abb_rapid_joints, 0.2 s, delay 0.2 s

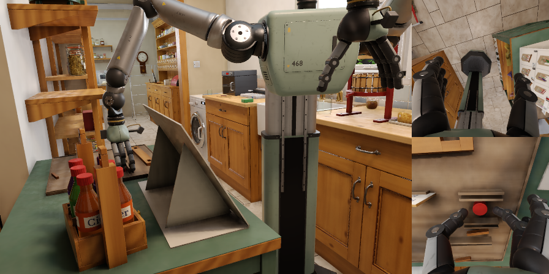R joints 27 125 -100 106 -18 15 53, 61 -678 891, 1 0 -100, 90 44 1, 47, tips 0 -33 145, 23 88 139, 0 31 147, -23 88 139. L joints 127 3 -105 90 -77 37 -94, 483 -42 1175, 0 0 -100, 0 -100 0, 126, tips 0 76 145, 23 -74 147, 0 -74 147, -23 -74 147. Torso joints 781. Base. Camera 1130 -383 1227, -97 2 -23, 3 100 -5
T_ROB_R: MoveAbsJ [27.0,124.8,-100.0,106.3,-18.4,15.2,52.8], vmax, fine, tool0;
T_ROB_R: g_MoveTo 46.6;
T_ROB_R: Set_thumb [0.0,-33.0,145.2];
T_ROB_R: Set_index [23.0,87.8,139.1];
T_ROB_R: Set_middle [0.0,31.2,146.8];
T_ROB_R: Set_ring [-23.0,87.9,139.2];
T_ROB_L: MoveAbsJ [127.4,3.4,-105.3,90.1,-77.1,37.3,-94.1], vmax, fine, tool0;
T_ROB_L: g_MoveTo 126.1;
T_ROB_L: Set_thumb [0.0,75.7,144.9];
T_ROB_L: Set_index [23.0,-74.1,146.5];
T_ROB_L: Set_middle [0.0,-74.1,146.5];
T_ROB_L: Set_ring [-23.0,-74.1,146.5];
Set_torso [781.1];
Set_base [0.0,0.0,0.0];

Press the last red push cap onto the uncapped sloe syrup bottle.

T_ROB_R: MoveAbsJ [27.5,123.0,-101.3,105.5,-17.4,14.0,52.9], vmax, fine, tool0;
T_ROB_R: g_MoveTo 46.4;
T_ROB_R: Set_thumb [0.0,-33.2,145.0];
T_ROB_R: Set_index [23.0,98.3,132.1];
T_ROB_R: Set_middle [0.0,31.5,146.7];
T_ROB_R: Set_ring [-23.0,98.4,132.1];
Set_base [-0.2,-0.1,0.0];
